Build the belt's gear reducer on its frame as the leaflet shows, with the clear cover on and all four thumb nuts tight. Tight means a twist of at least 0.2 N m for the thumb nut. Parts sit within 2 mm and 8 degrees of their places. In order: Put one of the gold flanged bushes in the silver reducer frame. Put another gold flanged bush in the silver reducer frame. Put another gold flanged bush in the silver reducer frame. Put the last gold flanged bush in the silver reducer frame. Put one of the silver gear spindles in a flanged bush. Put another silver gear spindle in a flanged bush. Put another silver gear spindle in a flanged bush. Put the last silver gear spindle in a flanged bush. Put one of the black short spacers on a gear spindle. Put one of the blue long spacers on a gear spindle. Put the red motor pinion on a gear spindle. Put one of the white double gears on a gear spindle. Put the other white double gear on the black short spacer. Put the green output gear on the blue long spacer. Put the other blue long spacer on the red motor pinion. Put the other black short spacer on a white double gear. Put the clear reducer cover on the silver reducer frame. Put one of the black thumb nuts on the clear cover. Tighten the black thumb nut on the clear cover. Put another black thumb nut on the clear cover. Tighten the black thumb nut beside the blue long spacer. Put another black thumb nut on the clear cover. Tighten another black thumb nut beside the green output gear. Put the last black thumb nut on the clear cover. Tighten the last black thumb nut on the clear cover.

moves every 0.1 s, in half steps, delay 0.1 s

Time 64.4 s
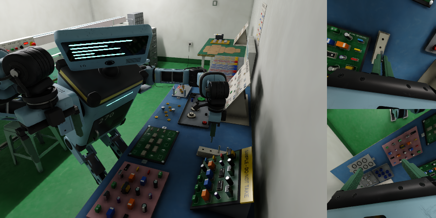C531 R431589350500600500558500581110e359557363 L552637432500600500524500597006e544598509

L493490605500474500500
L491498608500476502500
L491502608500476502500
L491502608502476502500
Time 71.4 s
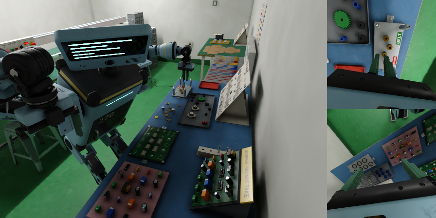C531 R431588350500600500558500581110e359557363 L538646594500600500414500552014e462595609

L513498394500526500500e548500497
L515500392500524500500e556502496
L515500392500524500500e566506493
L513502392498524500500e569510491
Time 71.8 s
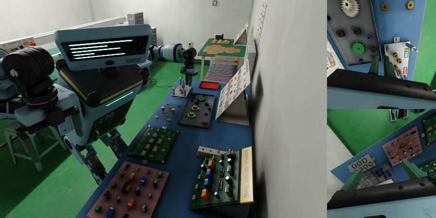C531 R431589350500600500558500581110e359557363 L541645571500600501426500567014e474596608

L513500394498524500500
L513500394500524500500
L513500394500524500505
L515500394498526500500
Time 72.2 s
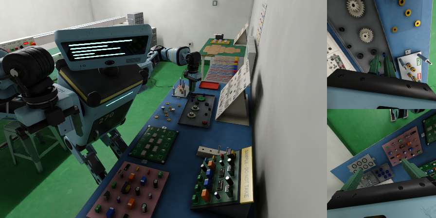C531 R431589350500600500558500581110e359557363 L544645547500600501439500579019e493598604

L515500392498526500500
L513500392500526500500
L513500394500526500500
L515500394500526500500
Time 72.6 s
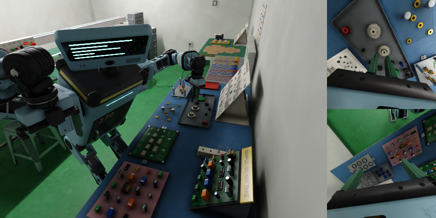C531 R431589350500600500558500581110e359557363 L547645524500600500456500590019e514603592

L515500392500526500500
L515500392500526500500e579522411
L513500394498526500505
L513500394498526500500
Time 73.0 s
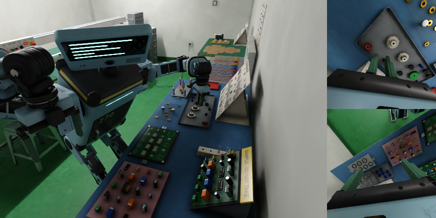C531 R431588350500600500558500581110e359557363 L551645500500600500475500597023e532609572

L513502394500526500500
L515500392500526498500
L513500392500526498500e537498395
L513500394500524500500e528482403
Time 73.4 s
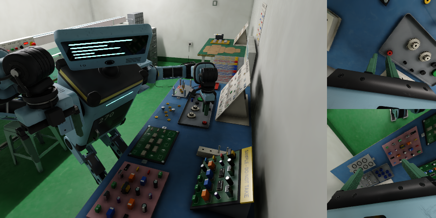C531 R431589350500600500558500581110e359557363 L554646476500600501495499600024e543611549

L513498394498524500503e520484403
L515498392498524498500e513490398
L513502392500524498495e507482397
L515500392500524500500e499472398
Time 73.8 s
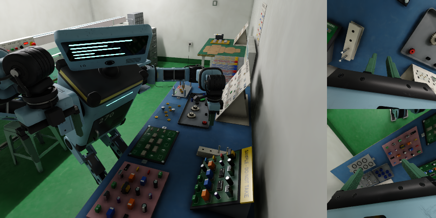C531 R431589350500600500558500581110e359557363 L557645456500600501511499599027e546609532

L515500396498524500500
L513504400498526498500
L511510412498524498500
L509518437498514498500
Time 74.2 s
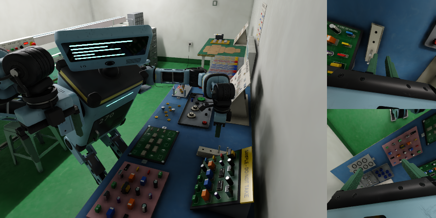C531 R431589350500600500558500581110e359557363 L560646431500600501531500595022e544605505

L508522463498506498500
L504518483
L502510496
L500506498500500500500
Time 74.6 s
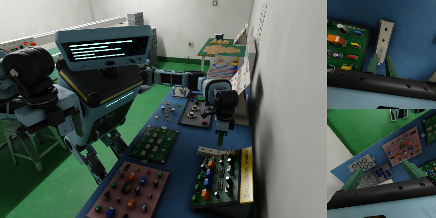C531 R431589350500600500558500581110e359557363 L561650426500600500534500594022e542606500

L500502500
hold
hold
hold
L502508500
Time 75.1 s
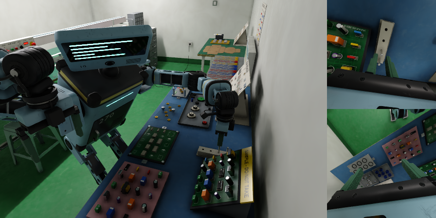C531 R431589350500600500558500581110e359557363 L561650426500600500534500594022e542606500

L502518500
L502528502
L500534502
L500532500
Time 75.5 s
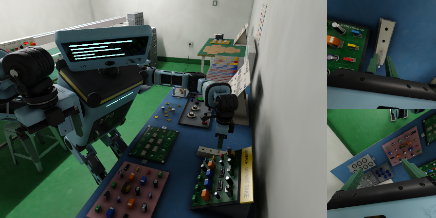C531 R431589350500600500558500581110e359557363 L561656426500600500534500594022e542609500

L500522500
L500512500
hold
hold
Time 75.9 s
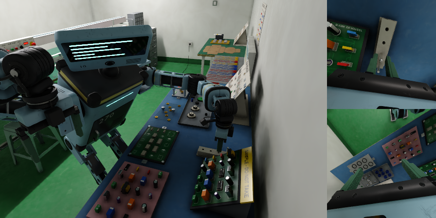C531 R431589350500600500558500581110e359557363 L561659426500600500534500594022e542610500

L500498500500500500478
hold
hold
hold
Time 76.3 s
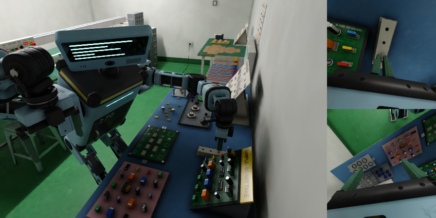C531 R431589350500600500558500581110e359557363 L561659426500600500534500594006e542610500

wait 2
L500490500
L500474500
L500448500
L498426502
